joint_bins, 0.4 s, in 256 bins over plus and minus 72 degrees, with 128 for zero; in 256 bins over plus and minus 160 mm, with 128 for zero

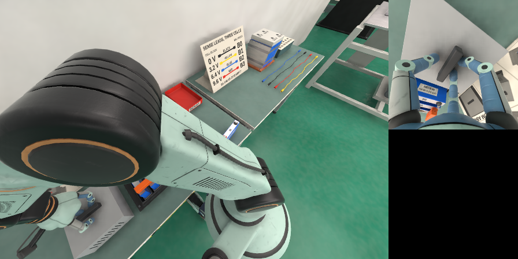R joints -54 28 94 -10 52 60, 292 426 113, 0 1 -100, 100 0 0, 35, tips 0 -39 146, 17 10 147, -16 10 147. Torso joints 216. Base. Camera 25 161 650, 39 -37 -84, -69 -72 0

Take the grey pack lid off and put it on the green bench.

128 128 128 128 128 128 77 128 128 128 125 127 129 130 126 128 128 128 128 128
